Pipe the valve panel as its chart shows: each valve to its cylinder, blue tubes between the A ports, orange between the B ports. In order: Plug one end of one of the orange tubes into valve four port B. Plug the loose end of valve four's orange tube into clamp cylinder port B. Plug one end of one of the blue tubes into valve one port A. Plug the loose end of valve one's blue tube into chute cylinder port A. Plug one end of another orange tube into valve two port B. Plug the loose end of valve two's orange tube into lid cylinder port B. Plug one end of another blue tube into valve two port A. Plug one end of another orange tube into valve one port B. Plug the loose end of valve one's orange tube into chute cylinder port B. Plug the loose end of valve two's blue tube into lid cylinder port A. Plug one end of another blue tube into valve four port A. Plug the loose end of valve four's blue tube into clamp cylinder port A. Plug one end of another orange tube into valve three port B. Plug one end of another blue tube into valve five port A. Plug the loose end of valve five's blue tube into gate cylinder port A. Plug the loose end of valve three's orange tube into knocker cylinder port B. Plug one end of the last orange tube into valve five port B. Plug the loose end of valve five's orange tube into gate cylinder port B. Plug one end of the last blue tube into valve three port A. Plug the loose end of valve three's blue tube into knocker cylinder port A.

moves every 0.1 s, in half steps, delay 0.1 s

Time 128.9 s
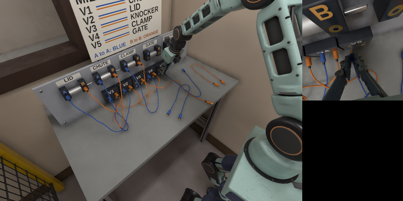C546 R514635443474591532576500565012e568521359

hold
R498502504
R495500507501498503500
R491502511501496503500
R490500513
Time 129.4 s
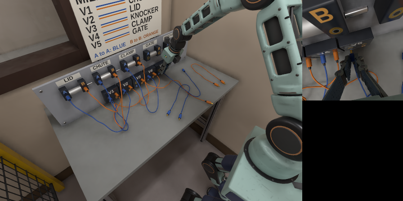C546 R513636444472591532575500566012e568522360

R488498513
R488496514
R484496519
R479496524
R479496524
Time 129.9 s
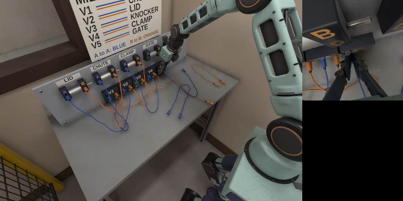C546 R511635447473592530575501566012e566525362

R484498517
R490498513
R499500502
R503500497
hold
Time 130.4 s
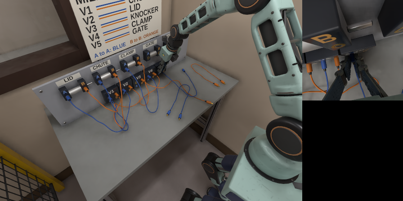C546 R511636447472591532575500566012e567524362

hold
R500500500498500499518
hold
hold
R501500498
